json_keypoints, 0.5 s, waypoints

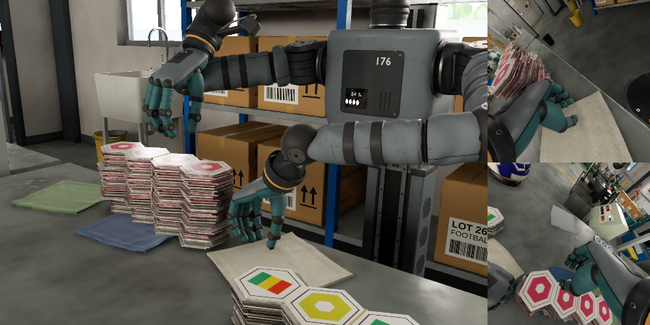R 434 -199 216, -1 0 -100, 100 -9 -1, 30, tips 15 25 124, 21 69 126, 4 69 125, -12 70 122, -27 72 109. L 355 -75 19, 0 -1 -100, 24 97 -1, 25, tips 15 -27 124, 21 -67 126, 4 -66 125, -12 -67 122, -27 -70 109. Camera 960 382 369, -74 -62 -27, -64 77 0
{"right": {"points": [434.5, -198.7, 336.1, 409.2, -196.4, 216.3, 458.6, -200.8, 216.0], "thumb": [15.1, 24.7, 124.5], "index": [21.0, 69.3, 125.6], "middle": [4.0, 69.3, 125.2], "ring": [-12.4, 69.7, 121.7], "little": [-27.4, 71.7, 109.3]}, "left": {"points": [355.4, -73.9, 139.1, 360.9, -52.9, 19.0, 350.0, -96.1, 19.2], "thumb": [15.0, -27.0, 124.5], "index": [21.0, -66.6, 125.5], "middle": [4.1, -66.5, 125.4], "ring": [-12.5, -67.3, 121.6], "little": [-27.4, -69.7, 109.3]}}

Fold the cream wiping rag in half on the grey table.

{"right": {"points": [434.4, -198.8, 336.3, 409.0, -196.4, 216.4, 458.6, -200.8, 216.2], "thumb": [15.3, 24.3, 124.5], "index": [20.9, 69.5, 125.7], "middle": [4.1, 68.9, 125.4], "ring": [-12.5, 69.6, 121.8], "little": [-27.2, 72.1, 109.5]}, "left": {"points": [355.1, -74.5, 132.8, 360.0, -57.0, 12.8, 351.3, -91.7, 12.8], "thumb": [15.3, -32.1, 124.4], "index": [21.0, -61.5, 125.4], "middle": [4.1, -62.2, 125.8], "ring": [-12.5, -62.3, 121.6], "little": [-27.4, -64.7, 109.3]}}
